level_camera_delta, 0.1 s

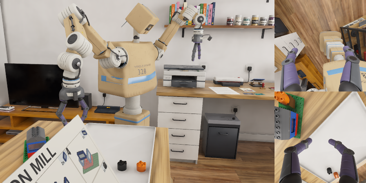R -245 324 823, -4 99 12, 82 -4 57, 47, tips 0 -32 146, 0 31 146. L 382 131 1448, 0 100 0, -50 0 -87, 126, tips 0 75 146, 0 -74 147. Base. Camera 437, 0 24 97, 100 -1 0

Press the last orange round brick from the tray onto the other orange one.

R552503483496492495499t500500500i500500500 L500500500500500500500 B500500500
